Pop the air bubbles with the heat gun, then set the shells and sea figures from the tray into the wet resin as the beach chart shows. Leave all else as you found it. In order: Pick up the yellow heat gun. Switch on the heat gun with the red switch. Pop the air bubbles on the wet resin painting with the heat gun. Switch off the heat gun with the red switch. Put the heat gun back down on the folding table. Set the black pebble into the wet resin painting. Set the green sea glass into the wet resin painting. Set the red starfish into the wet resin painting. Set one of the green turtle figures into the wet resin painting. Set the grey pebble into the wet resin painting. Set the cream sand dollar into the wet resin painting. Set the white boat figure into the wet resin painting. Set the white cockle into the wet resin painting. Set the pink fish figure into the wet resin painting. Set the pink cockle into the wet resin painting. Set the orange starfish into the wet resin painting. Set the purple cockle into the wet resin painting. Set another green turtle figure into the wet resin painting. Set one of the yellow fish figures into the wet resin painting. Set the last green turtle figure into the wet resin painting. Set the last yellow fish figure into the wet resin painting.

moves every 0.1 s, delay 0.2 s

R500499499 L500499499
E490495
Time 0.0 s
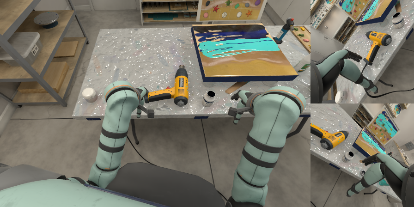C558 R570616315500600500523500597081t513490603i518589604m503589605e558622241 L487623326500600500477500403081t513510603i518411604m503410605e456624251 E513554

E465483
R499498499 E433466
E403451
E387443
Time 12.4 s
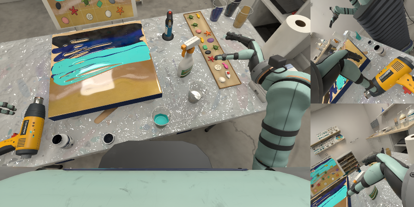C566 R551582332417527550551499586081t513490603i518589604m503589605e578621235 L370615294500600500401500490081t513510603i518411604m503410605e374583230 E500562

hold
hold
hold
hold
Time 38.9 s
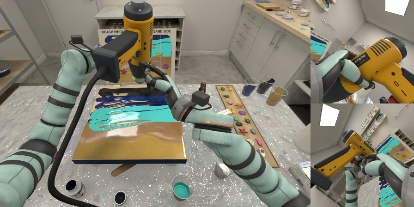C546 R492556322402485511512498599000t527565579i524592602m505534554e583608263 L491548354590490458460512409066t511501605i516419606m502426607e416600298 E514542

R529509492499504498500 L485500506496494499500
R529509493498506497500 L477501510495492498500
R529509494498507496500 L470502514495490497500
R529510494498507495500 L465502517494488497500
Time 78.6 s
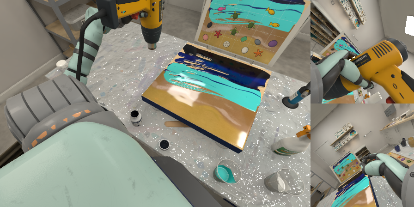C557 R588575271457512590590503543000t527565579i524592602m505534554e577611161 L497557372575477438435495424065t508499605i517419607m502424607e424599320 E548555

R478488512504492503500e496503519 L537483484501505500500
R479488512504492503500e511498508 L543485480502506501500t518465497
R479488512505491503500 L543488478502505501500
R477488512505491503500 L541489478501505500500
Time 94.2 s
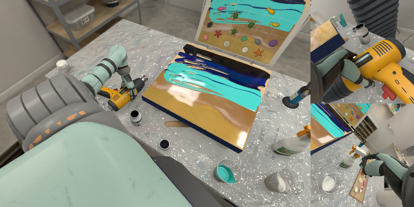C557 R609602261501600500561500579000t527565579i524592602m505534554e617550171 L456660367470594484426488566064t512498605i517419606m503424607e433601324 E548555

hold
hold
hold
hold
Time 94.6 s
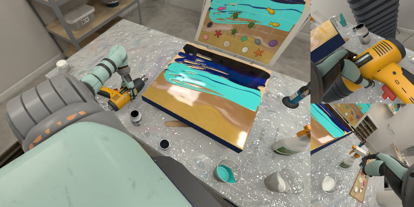C557 R609602261501600500561500579000t527565579i524592602m505534554e617550171 L456659366470594484426488566064t511498605i517419606m503424607e433601324 E548555

hold
L501499499501501499500t497484500i500510502m501510499
Lt501500500i500501500m500501500
L500498499500502499500t500501500i499500500m500499500
L500498499500502500500t499500500i500499500m500498500
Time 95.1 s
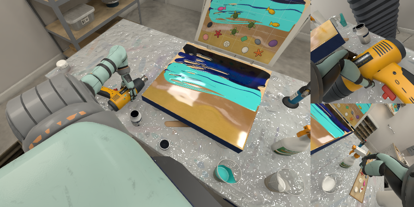C557 R609602261501600500561500579000t527565579i524592602m505534554e617550171 L456660367471594484425488565065t512499605i517418606m503424607e433601324 E548555

Lt498500501m500498500
L499499499t498501501i501500500m500497500
Lt499508498i501494496m501487498
Lt499513494i502485491m501483495
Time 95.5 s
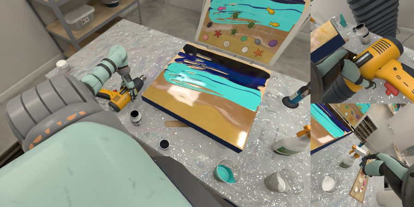C557 R609602261500600500561500579000t527565579i524592602m505534554e617550171 L456659367471594484426488566073t513503605i516413605m503421607e432601324 E548555

Lt500515493i502486490m501487495
Lt501507496i501493496m500494497
Lt501501500i500502502m500499499
Lt501498501i499505505
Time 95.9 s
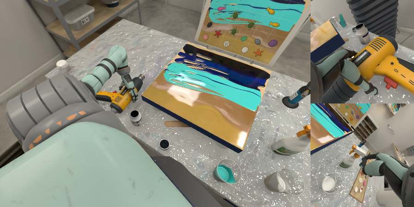C557 R609602261501600500561500579000t527565579i524592602m505534554e617550171 L456660367471594485426488567081t512515601i518401598m503406603e433601324 E548555

hold
Li500503502
hold
Li500502500
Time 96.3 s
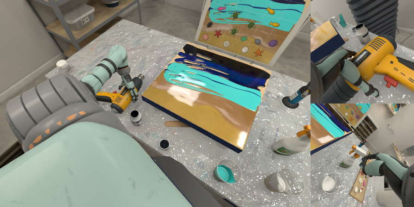C557 R609602261501600500561500579000t527565579i524592602m505534554e617550171 L456660367471594485427488567081t513517600i518403601m503405602e433601324 E548555

hold
hold
hold
Li500499500
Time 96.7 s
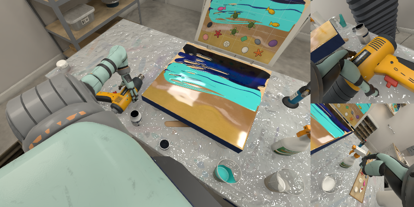C557 R609602261501600500561500579000t527565579i524592602m505534554e617550171 L456660367471594485427488567081t513516600i518406601m503405602e433601324 E548555

hold
hold
L500497499
L501494500
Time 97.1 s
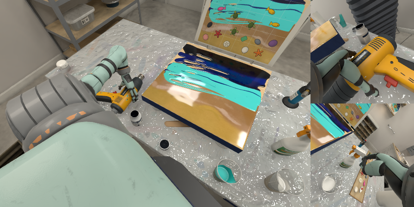C557 R609602261501600500561500579000t527565579i524592602m505534554e617550171 L456660367471594484427488567081t513516600i518405601m503405602e433601324 E548555

L503489500
L504484501
L505481502
L507479502
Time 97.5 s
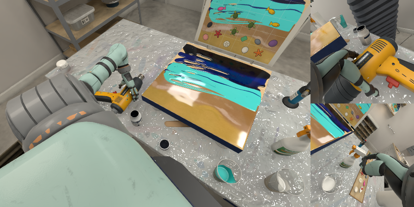C557 R609602261501600500561500579000t527565579i524592602m505534554e617550171 L457656367471594485427488567081t513516600i518405601m503405602e431599325 E548555

L506476502500499499500
L504475501501496497500
L502475500503493495500
L501475500504491493500e486497491
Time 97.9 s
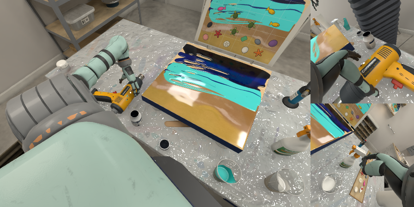C557 R609602261500600500561500579000t527565579i524592602m505534554e617550171 L460646368473595485425489565081t513516600i518405601m503405602e427594327 E548555

L499475499505490492500
L498475499505489491500
L498477499504489491500
L498480499504491493500
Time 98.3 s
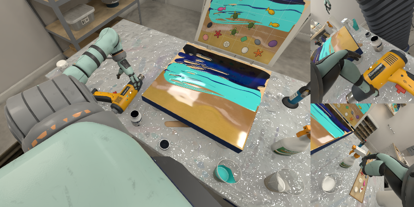C557 R609602261501600500561500579000t527565579i524592602m505534554e617550171 L461637369484598489416493554081t513516600i518405601m503405602e422594324 E548555

L499484499503493494500
L499489499502494496500
L499493499501497498500
hold
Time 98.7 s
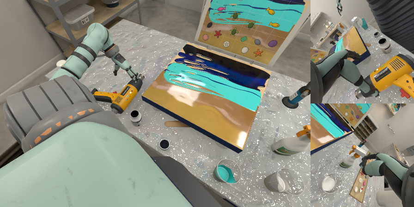C557 R609602261501600500561500579000t527565579i524592602m505534554e617551172 L461629369496600493409499542081t513516600i518405601m503405602e416593319 E548555

hold
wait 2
E498500
E483497
E456493
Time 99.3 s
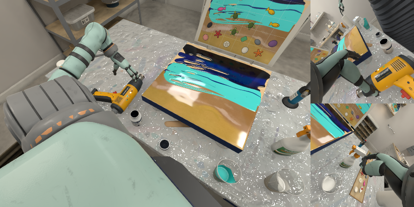C557 R609602261501600500561500579000t527565579i524592602m505534554e618550172 L460628369497600493409500541081t513516600i518405601m503405602e415593318 E548555

E422488
E391483
E370480
E363479
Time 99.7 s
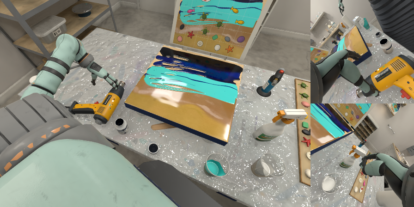C556 R600602284501600500543500590000t527565579i524592602m505534554e627551198 L432629357498600492402500520081t513516600i518405601m503405602e399594297 E536553

E369480
E389483
E421488
hold
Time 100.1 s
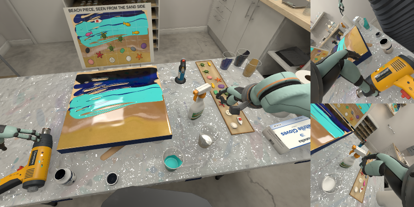C551 R549604332501600500480500598000t527565579i524592602m505534554e622553279 L370630289503600493409500458081t513516600i518405601m503405602e379595222 E499547

hold
hold
hold
hold
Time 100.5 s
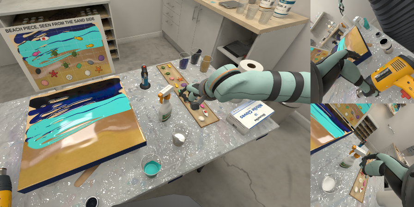C550 R533605337501600500466500594000t527565579i524592602m505534554e613553297 L362631269504600493417500444081t513516600i518405601m503405602e382596203 E490546

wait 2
B500500502
B500499510
B499498523
L501498499 B499496536
B499495548
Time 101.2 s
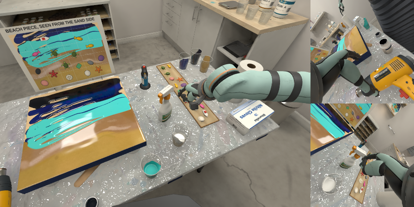C550 R533605337501600500466500594000t527565579i524592602m505534554e613553297 L362631268504600493417500444081t513516600i518405601m503405602e382596203 E490546

B498494558
B498494565
B498493570
B498492573
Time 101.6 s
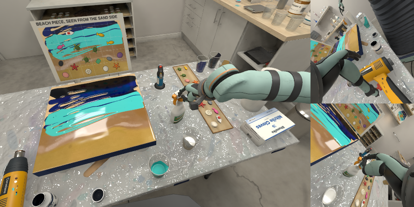C550 R533605337501600500466500594000t527565579i524592602m505534554e611553299 L362631268504600493417500444081t513516600i518405601m503405602e382596200 E490546

B498493572
B499493569
B499493563
B498495555
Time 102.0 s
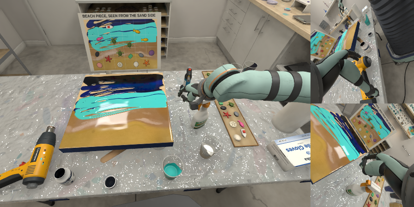C550 R533605337501600500466500594000t527565579i524592602m505534554e613553297 L362631268504600494417500444081t513516600i518405601m503405602e381596203 E490546

B499496545
B499497532
B499498519
hold
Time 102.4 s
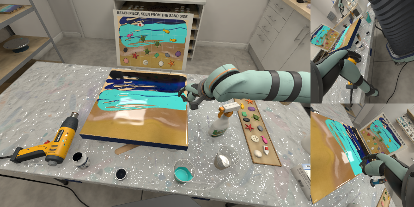C550 R533605338501600500466500594000t527565579i524592602m505534554e612553298 L362631269504600494417500444081t513516600i518405601m503405602e382596202 E490546

hold
B500500500
R501502499e500506500 L501502499e494492494
R501510499e500517501 L501510499e487485489
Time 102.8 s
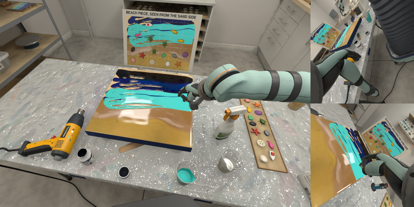C550 R533605338501600500466500594000t527565579i524592602m505534554e613553297 L362631269504600494417500444081t513516600i518405601m503405602e381596203 E490546

R501519499e500525503 L501518498e486488490
R500523500e500528503 L500522499500500500500e488494493
R500523500e500528503 L500522500e491499496
R501518499500500500500e501525503 L501517500e493501497
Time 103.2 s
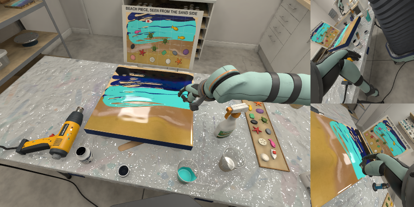C550 R533606336501600500466500594000t527565579i524592602m505534554e613558296 L363632267504600493417499445081t513516600i518405601m503405602e376586198 E490546

R502510498e502519503 L501510499e494501496
L501502498
L501498498501500500500e498497499
hold
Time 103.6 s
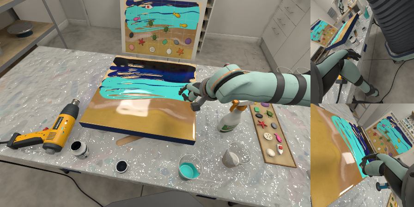C552 R534604331501600500466500594000t527565579i524592602m505534554e614556292 L363630263504600493417499445081t513516600i518405601m503405602e375577192 E490546

L501499499
hold
Re500506500
Re499522498
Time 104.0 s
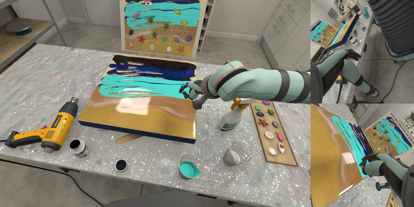C552 R534603331501600500466500594000t527565579i524592602m505534554e615555292 L363629262504600494417500445081t513516600i518405601m503405602e374575192 E490546

R500499499e497537495
Re493545493
Re489550491
Re484552490
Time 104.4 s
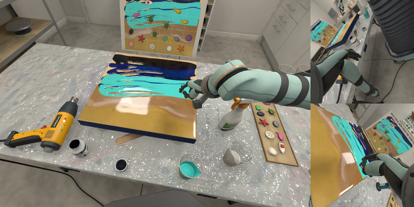C553 R534602331501600500466500594000t527565579i524592602m505534554e614564291 L363629262504600494417500445081t513516600i518405601m503405602e374575192 E490546

Re478552490
Re472552489
Re465551487
Re460547486
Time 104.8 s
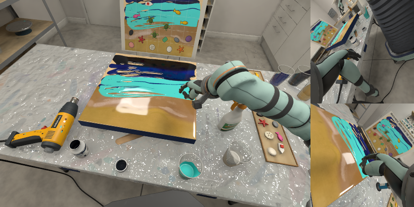C552 R534603331500600500466500594000t527565579i524592602m505534554e607586287 L363629262504600494417500445081t513516600i518405601m503405602e374575192 E490546

R501499499e469531490
hold
hold
hold
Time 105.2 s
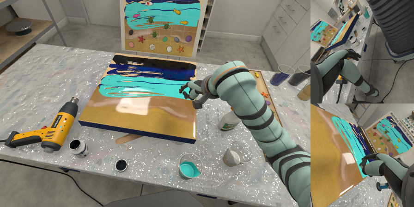C552 R534603331500600500466500594000t527565579i524592602m505534554e592605281 L363629262504600494417500445081t513516600i518405601m503405602e375575192 E490546

Rt500498503i499500500
Rt499485516i496499501m500501502
Rt495461526i492498502m500501504
Rt490441523i492497502m500502507
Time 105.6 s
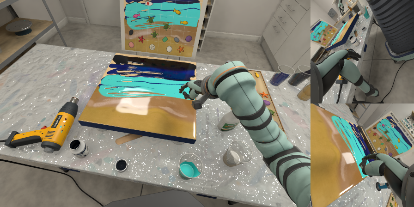C552 R534603331501600500466500594000t527562584i523592602m505534554e592605282 L363629262504600494417500445081t513516600i518405601m503405602e374575192 E490546

Rt488445511i493497501
R501499499t490458499m500502504
Rm500501502
Ri499501500
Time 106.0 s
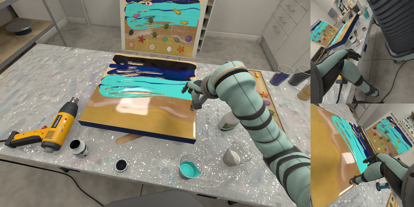C552 R534603331501600500466500594049t516501606i514588604m505536561e592605282 L363629262504600494417500445081t513516600i518405601m503405602e374575192 E490546

hold
hold
E490502
E469508
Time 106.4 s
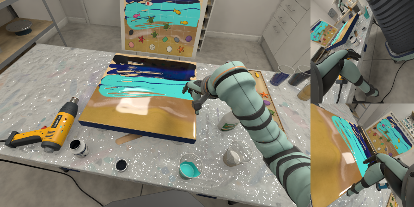C552 R534603331501600500466500594060t513490603i513589604m505536562e592605282 L363629262504600494417500445081t513516600i518405601m503405602e374575192 E490546

E447514
E440516
E456512
hold
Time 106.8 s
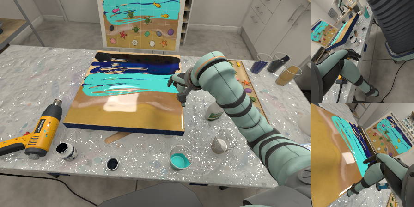C554 R519602335501600500453500588060t513490603i513589604m505536562e584604295 L360629243505600494426500433081t513516600i518405601m503405602e381575175 E482548

hold
hold
hold
hold
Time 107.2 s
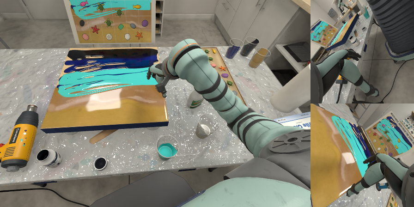C556 R506602337501600500443500582060t513490603i513589604m505536562e576604304 L359628227506600495434500425081t513516600i518405601m503405602e388574162 E475550

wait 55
R502492500t499508501i499491501
R504484501t499513501i499486501
R508476504501501501500t500515501i500485501
R512470507501502501500t500512500i500487500e508477518
R523469513500503500500t500509500i500494500
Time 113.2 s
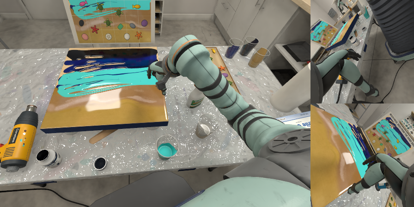C556 R507597338501600500443500582045t513499605i512578605m505536562e577599309 L359628227506600495434500425081t513516600i518405601m503405602e388574162 E475550

R533472519500504500500i500496500e521479507
R538481522500505500500t500505500i500495500
R540490524500505500500t501513498i502485498m500500498e517499491
R542494525500505500500t500501500i500498500m500500501
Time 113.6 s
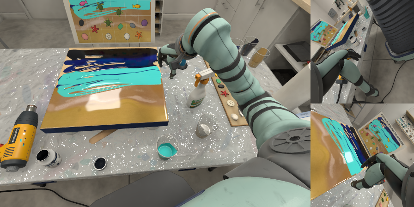C556 R516586343500600501447499585031t513510605i513569605m505536562e583591312 L359628227506600495434500425081t513516600i518405601m503405602e388574162 E475550

R543496526500505500500t500497500i500504500e510505489
R543498526500505499500m500500501
R542500524501505499500e504507492
R542502524501505499500
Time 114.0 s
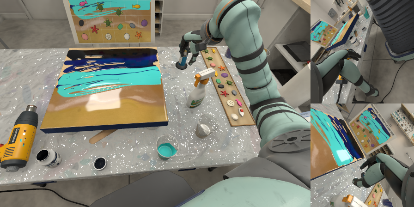C556 R536583356499600500454499589025t513513604i513565605m505536562e591592307 L359628227506600495434500425081t513516600i518405601m503405602e388574162 E475550

R543505523500506499500e499508494
R544507520500506499500
R543511518501505499500e496510492
R542519516501505499500
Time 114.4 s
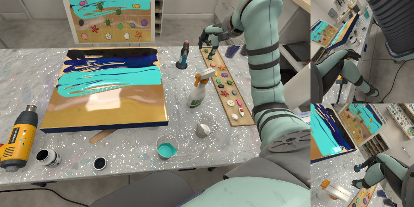C556 R555584366499600500461500592028t513511604i513567605m505536562e592595304 L359628227506600495434500425081t513516600i518405601m503405602e388574162 E475550

R539526513500505499500e491517490
R536532511500505499500
R532536510501506499500
R527538509501506499500
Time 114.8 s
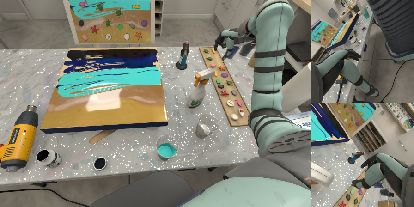C556 R571592373499600500467499594028t513511604i513567605m505536562e589599301 L359628227506600495434500425081t513516600i518405601m503405602e388574162 E475550

R524540508500505499500
R523540506500505499500
R523541505501505499500
R523543506501505499500e495510489
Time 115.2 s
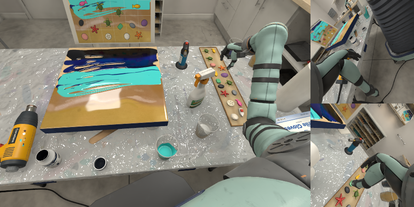C556 R585611377499600500475500597028t513511604i513567605m505536562e587606294 L359628227506600495434500425081t513516600i518405601m503405602e388574162 E475550

R522544506500504499500
R517540505500503499500
R513534504501503499500
R509526503
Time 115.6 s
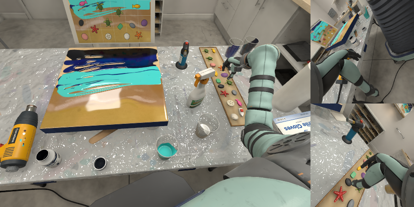C556 R595629380499600500482500598028t513511604i513567605m505536562e586609291 L359628227506600495434500425081t513516600i518405601m503405602e388574162 E475550

R505518501
R502509500
hold
hold
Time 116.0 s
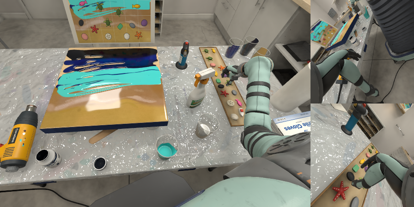C556 R598640381500600501484499599028t513511604i513567605m505536562e586609290 L359628227506600495434500425081t513516600i518405601m503405602e388574162 E475550

hold
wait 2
R499499499
hold
hold
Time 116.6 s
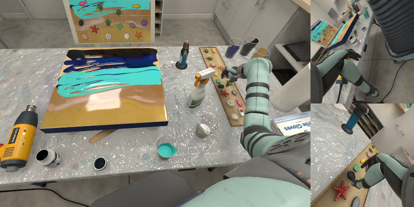C556 R598640381500600501484499599028t513511604i513567605m505536562e586610290 L359628227506600495434500425081t513516600i518405601m503405602e388574162 E475550

hold
R501499500500503500500t500505500i500496500
R501500500500505500500t501512499i501490500m500500499
R500502500500508500500t500503500i500499500m501500500
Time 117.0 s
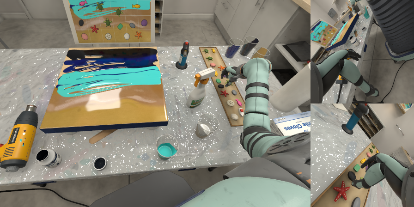C556 R598640381500600501486499599027t513512604i513566605m505536562e585610290 L359628227506600495434500425081t513516600i518405601m503405602e388574162 E475550

R500504499500512500500t500505500i500495500
R500505499500514500500t499498500i499502500m500500501
R500505500500516500500
R500505501500517500500
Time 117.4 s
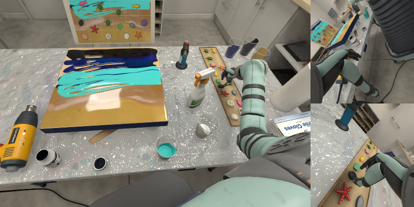C556 R598642381500600501502499600018t513518604i513561605m506536562e582612289 L359628227506600495434500425081t513516600i518405601m503405602e388574162 E475550

R500506500500517500500
R500505500500515500500
R501504500500513500500
R501503499500510499500
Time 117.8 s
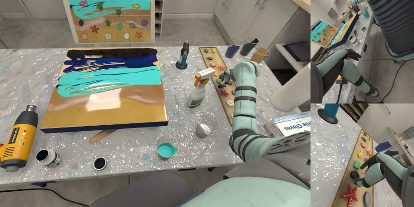C556 R597645382500600501525499597020t512516604i513563605m505536563e578613289 L359628227506600495434500425081t513516600i518405601m503405602e388574162 E475550

R501500500500506499500
R500499500500503500500
hold
hold
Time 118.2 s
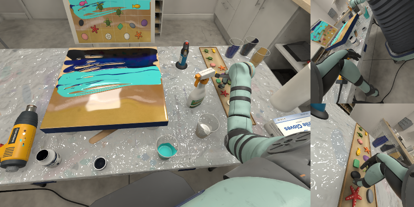C556 R598646382501600500537499593021t512516604i513563605m505536563e575614290 L359628227506600495434500425081t513516600i518405601m503405602e388574162 E475550

hold
R501500499
R501501499
R500501499
R500501500
R501502500
